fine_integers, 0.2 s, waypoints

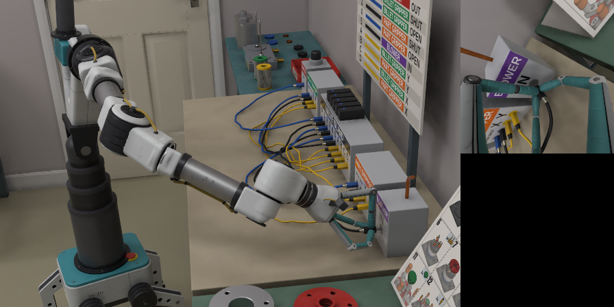R 506 -897 39, 78 -23 -59, -57 15 -81, 7, tips 0 -4 161, 10 6 166, -14 5 167. Base. Camera -252 -1905 877, 33 83 -45, 91 -40 -6
50553,-89742,3944,-14527,19120,-9837,721,0,-355,16113,1049,577,16612,-1366,484,16713,0,0,0

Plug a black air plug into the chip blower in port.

50673,-89933,3863,-14509,19134,-9828,0,0,-308,16175,901,571,16572,-1166,383,16726,11,5,3
